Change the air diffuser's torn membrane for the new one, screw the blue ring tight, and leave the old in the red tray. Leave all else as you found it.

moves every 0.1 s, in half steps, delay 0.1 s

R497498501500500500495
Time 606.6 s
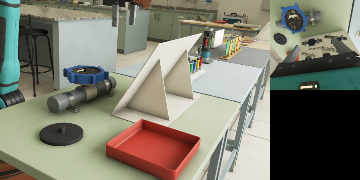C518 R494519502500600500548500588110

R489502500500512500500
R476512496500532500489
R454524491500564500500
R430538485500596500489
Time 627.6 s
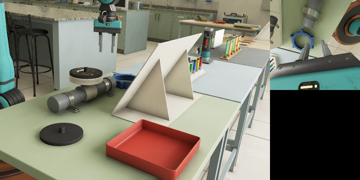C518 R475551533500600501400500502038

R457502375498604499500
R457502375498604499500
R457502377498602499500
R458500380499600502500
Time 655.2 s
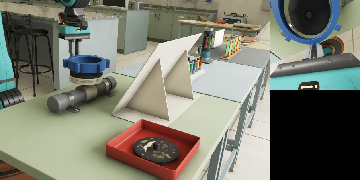C518 R448555505499600501430500429011

R498504499
hold
hold
hold
R498508499
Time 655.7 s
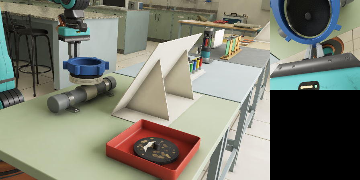C518 R448556504498600502430500429011

R498518499
R498526499
R498528499
R498528499
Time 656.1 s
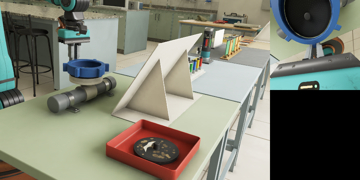C518 R448559504498600502430500429011

R497526501
R499518502
hold
hold
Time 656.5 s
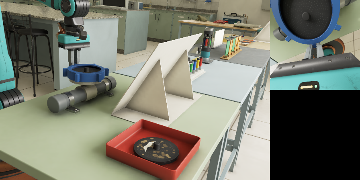C518 R448563504499600501430500429012

hold
R506502507500514500500
R514502513500532500500
R532502522500558500500
R547502529500580500500
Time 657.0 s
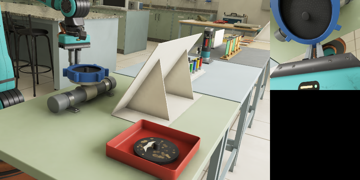C518 R448563505499600501426500433011

R566504528500602500500
R579504523501618498500
R589502510501630498500
R593500496501636498500
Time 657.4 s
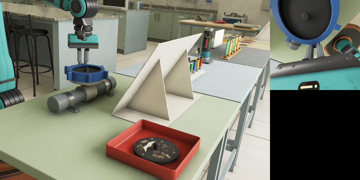C518 R455563509499600502405500469011

R592502478501642498500
R587502459501644498500
R577502442501648498500
R566500428501650498500
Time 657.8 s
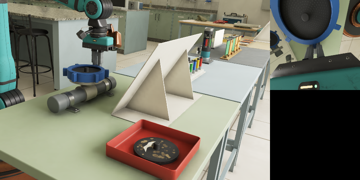C518 R472563507501600502413500550011

R549500415499650497500
R532500405498650499500
R512500401498652499500
R493500399498652499500
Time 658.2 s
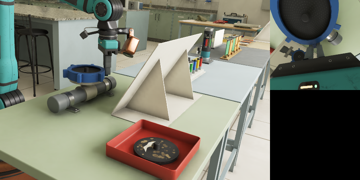C518 R481564495502600501476500597012

R470500402498652499500
R452502410500652500500
R432500421500652500500
R416500436500652500500
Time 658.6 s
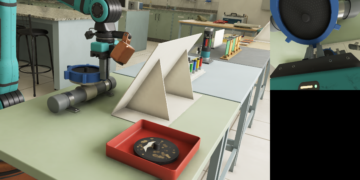C518 R480564481502600499546500589012

R407500454500652500500
R401500473500650500500
R398500494500650500500
R399500513500650500500
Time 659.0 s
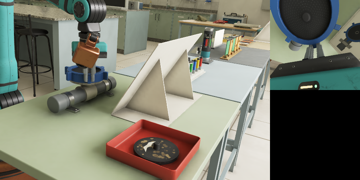C518 R468564471501600498596499527011

R405500534500650500500
R414502555500652500500
R428502567502644501500
R444502574502634501500
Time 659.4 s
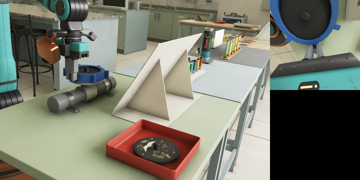C518 R452564472499600498586499449012

R462502569500612500500
R476502557500586500500
R485502539500556500500
R492502523500532500500
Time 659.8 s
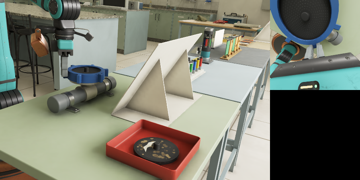C518 R443564484498600499528500404011

hold
hold
hold
hold
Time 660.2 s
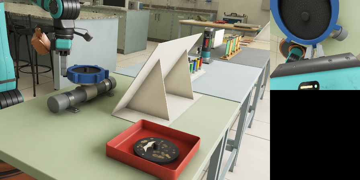C518 R442564486498600499515500401011

R499502502502500501523
hold
hold
hold
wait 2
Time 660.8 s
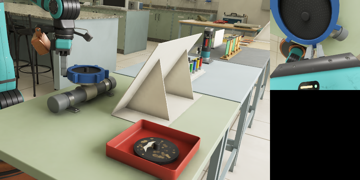C518 R442564487498600500515500401013

R497498501
R493478501
R488452502
R492440503498484499500
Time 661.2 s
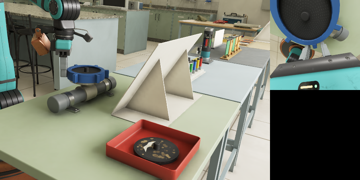C518 R442564487498600500515501401034

R498444506498462499500
R507462509500426500500
R515476515500392500500
R524486521500366500500
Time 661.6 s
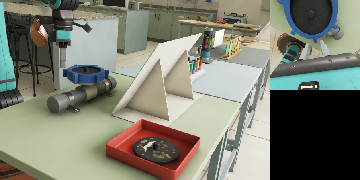C518 R442556487498600499531500405034

R532492527500352500500
R536496528500348500500
R539498532500346500500
R540498534501346498500
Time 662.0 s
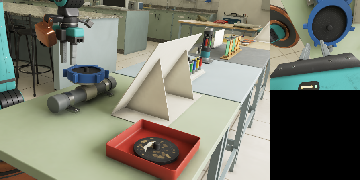C518 R446555490498600498588501452034

R542496535501346498500
R543496536501346498500
R545496537501344498500
R544498539501344498500
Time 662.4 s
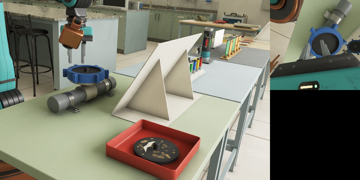C518 R453555496500600498594501533034

R544500539501344498500
R543500538501346498500
R542500535501346498500
R539498532501346498500
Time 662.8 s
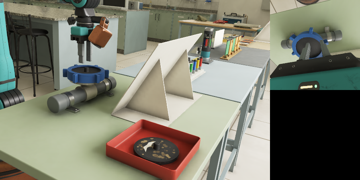C518 R460555501502600499538500593034

R535498530500346500500
R533498529500346500500
R530502526500346500500
R525510524503362499500
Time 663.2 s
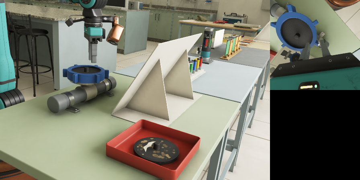C518 R466555506502600500466500594034

R516518518503388499500
R509530510500424500500
R501540503500458500500
R498542499
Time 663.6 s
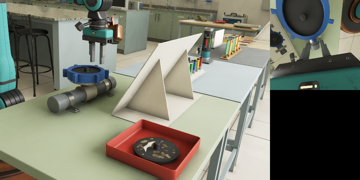C518 R470557510501600502410500544034

R497534497500494500491
R496524498
R498512499500500500474
hold
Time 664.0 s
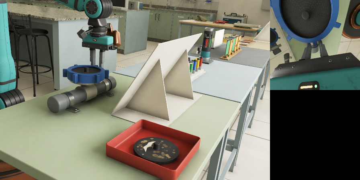C518 R470563509501600502407500537025

R498502499
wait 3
R509500493500518500500
R523498486500540500500
R541498470500572500500
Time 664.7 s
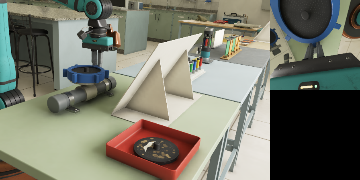C518 R470564509501600502407500537011

R555498454500600500500
R556500435500624500500
R551500417500640500500
R533502403498648499500
